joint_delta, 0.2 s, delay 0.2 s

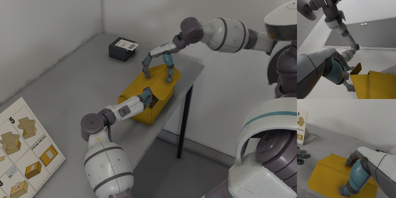R joints 42 66 -19 126 61 -69 48, 607 -295 976, -7 30 -95, 100 1 -7, 82, tips 21 4 152, 30 101 155, 6 112 154. L joints 52 22 -35 97 -55 70 55, 598 -116 987, 18 -94 -27, 77 31 -56, 15, tips 20 -54 151, 29 -90 155, 6 -90 155. Torso joints 473. Base. Camera 156 753 1810, 32 -69 -65, -89 -45 4

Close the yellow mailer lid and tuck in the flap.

R500499500499499501500482t500507501i500500500m500500500 L482488508496511527437500t500500500i500500500m500501500 B500500500
